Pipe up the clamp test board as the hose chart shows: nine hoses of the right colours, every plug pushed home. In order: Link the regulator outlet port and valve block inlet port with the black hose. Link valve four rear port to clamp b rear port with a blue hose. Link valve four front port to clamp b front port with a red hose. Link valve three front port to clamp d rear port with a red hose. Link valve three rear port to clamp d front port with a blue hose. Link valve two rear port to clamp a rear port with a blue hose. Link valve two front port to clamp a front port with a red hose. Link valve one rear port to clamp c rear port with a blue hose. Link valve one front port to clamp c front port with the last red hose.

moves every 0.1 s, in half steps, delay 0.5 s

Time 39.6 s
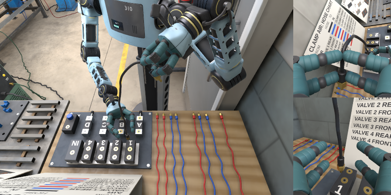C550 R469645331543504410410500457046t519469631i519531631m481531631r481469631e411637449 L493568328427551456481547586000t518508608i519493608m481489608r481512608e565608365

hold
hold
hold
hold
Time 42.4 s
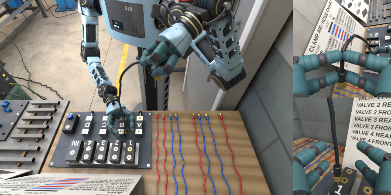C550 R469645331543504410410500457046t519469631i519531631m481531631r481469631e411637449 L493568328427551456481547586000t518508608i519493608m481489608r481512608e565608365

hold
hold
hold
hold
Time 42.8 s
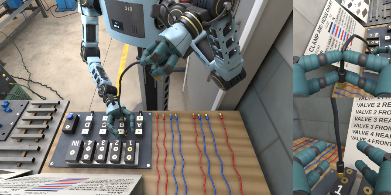C550 R469645331543504410410500457046t519469631i519531631m481531631r481469631e411637449 L493568328427551456481547586000t518508608i519493608m481489608r481512608e565608365

hold
hold
hold
hold
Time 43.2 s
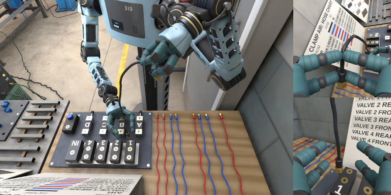C550 R469645331543504410410500457046t519469631i519531631m481531631r481469631e411637449 L493568328427551456481547586000t518508608i519493608m481489608r481512608e565608365

hold
hold
hold
hold
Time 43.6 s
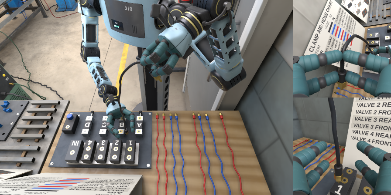C550 R469645331543504410410500457046t519469631i519531631m481531631r481469631e411637449 L493568328427551456481547586000t518508608i519493608m481489608r481512608e565608365

hold
hold
hold
hold
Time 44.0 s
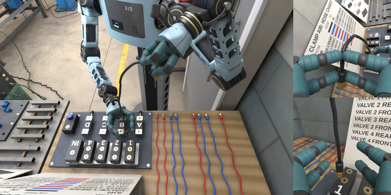C550 R469645331543504410410500457046t519469631i519531631m481531631r481469631e411637449 L493568328427551456481547586000t518508608i519493608m481489608r481512608e565608365

hold
hold
hold
hold
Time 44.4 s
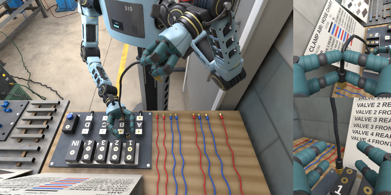C550 R469645331543504410410500457046t519469631i519531631m481531631r481469631e411637449 L493568328427551456481547586000t518508608i519493608m481489608r481512608e565608365

R500498514t500503500i500497500m500497500r500503500
R500498524t500505500i500496500m500496500r500505500
R498498523i500496500m500496500
Rt500505500i500496500m500496500r500505500
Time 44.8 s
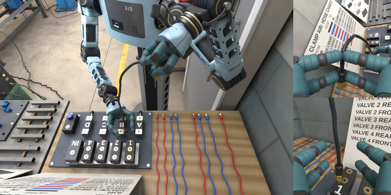C550 R469645331543504410410500457046t519469631i519531631m481531631r481469631e411637449 L493568328427551456481547586000t518508608i519493608m481489608r481512608e565608365

Rt500505500i500496500m500496500r500505500
Rt500505500i500496500m500496500r500505500
Rt500504500i500496500m500496500r500505500
Rt500504500i500496500m500496500r500504500
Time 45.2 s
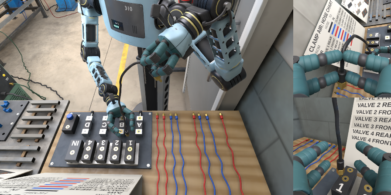C550 R469645332543504410410500457042t519471631i519529631m481529631r481471631e411638451 L493568328426552456481547586000t518508608i519493608m481489608r481512608e565608365

Rt500504500i500496500m500496500r500504500
Rt500504500i500496500m500496500r500504500
Rt500504500i500496500m500496500r500504500
Rt500504500i500496500m500496500r500504500
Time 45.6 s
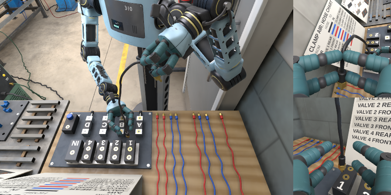C550 R469645334543504410410500457030t519478631i519524631m481524631r481478631e410638452 L493568328427551456481547586000t518508608i519493608m481489608r481512608e565608365

Rt500504500i500499500m500501500r500504500
Rt500504500i500502500r500504500
Rt500504500r500504500
Rt500504500r500504500
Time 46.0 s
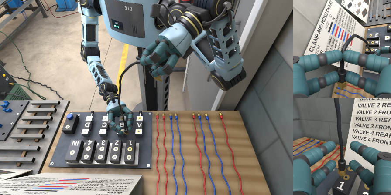C550 R469645334543504410410500457022t519482631i519520631m481520631r481482631e410638452 L493568328427551456481547586000t518508608i519493608m481489608r481512608e565608365

Rt500504500r500504500
Rt500504500r500504500
Rt500504500r500499500
Rt500501500i500499500m500499500r500501500
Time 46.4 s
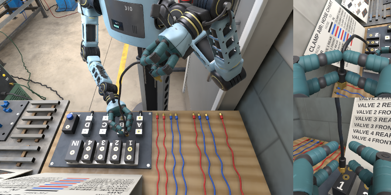C550 R469645334543504410410500457015t519488631i519519631m481519631r481487631e410638452 L493568328427551456481547586000t518508608i519493608m481489608r481512608e565608365

Rt500503498i500493498m500493498r500506497
Rt500502500i500496500m500496500r500504500
Rt500504501i500497501m500497501r500503501
Ri500498501m500498501r500502501
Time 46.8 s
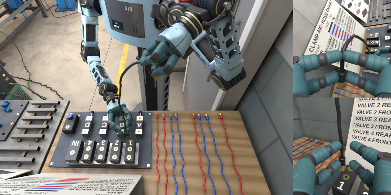C550 R469645334543504410410500457011t519492631i519520631m481520631r481491631e410638452 L493568328427551456481547586000t518508608i519493608m481489608r481512608e565608365

Rt500504501i500497501m500497501r500503501
Rt500503500i500495500m500495500r500505500
Ri500495500m500495500
R499500504i500494500m500495500r500503500
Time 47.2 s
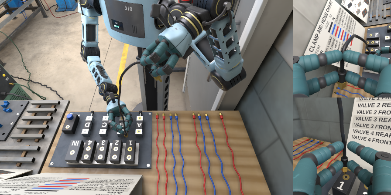C550 R469645334543504410410500457005t519495630i519516630m481516630r481494630e410638452 L493568328427551456481547586000t518508608i519493608m481489608r481512608e565608365

Ri500494500m500495500
Ri500493499m500494499
Rt500498499i500493499m500493499r500499499
Rt500498499i500497499m500498499r500499499
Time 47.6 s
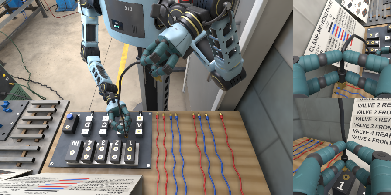C550 R469645334543504410410500457000t519499632i519513631m481513631r481497631e410638452 L493568328427551456481547586000t518508608i519493608m481489608r481512608e565608365

hold
Rt500502498i500497498m500497498r500503498
Rt500504498i500493497m500494497r500507497
Rt500507496i500489494m500489495r500511494
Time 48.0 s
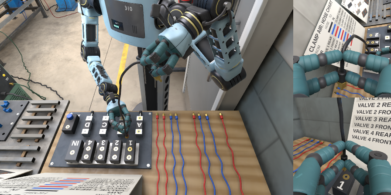C550 R469645334543504410410500457000t519498632i519511632m481510632r481497632e410638452 L493568328427551456481547586000t518508608i519493608m481489608r481512608e565608365

Rt500504499i500494498m500495498r500506498
Ri500495498m500495498r500505498
Rt500503499
R500498503t500497500i500500499m500500499r500499499
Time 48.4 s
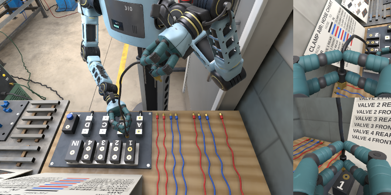C550 R469645334543504410410500457000t519495631i519509632m481509631r481495632e410638452 L493568328427552456481547586000t518508608i519493608m481489608r481512608e565608365

Rt500485500i500512500m500512500r500485500
Rt500479500i500521500m500521500r500475500
Rt500477500i500522500m500521500r500475500
Ri500514500m500514500r500484500
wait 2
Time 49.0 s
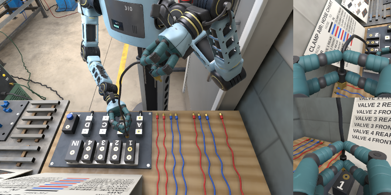C550 R469645334543504410410500457000t519495631i519509631m481509631r481496631e410638452 L493568328427551456481547586000t518508608i519493608m481489608r481512608e565608365

hold
hold
hold
hold
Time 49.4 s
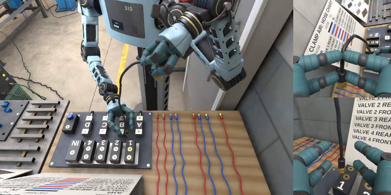C550 R469645334543504410410500457042t519471632i519529632m481529631r481472631e410638452 L493568328427551456481547586000t518508608i519493608m481489608r481512608e565608365

hold
hold
hold
hold
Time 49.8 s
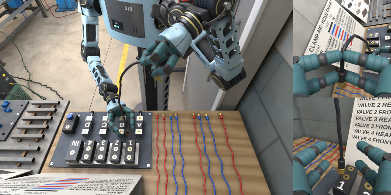C550 R469645334543504410410500457046t519469631i519531631m481531631r481469631e410638452 L493568328427551456481547586000t518508608i519493608m481489608r481512608e565608365

hold
hold
hold
hold
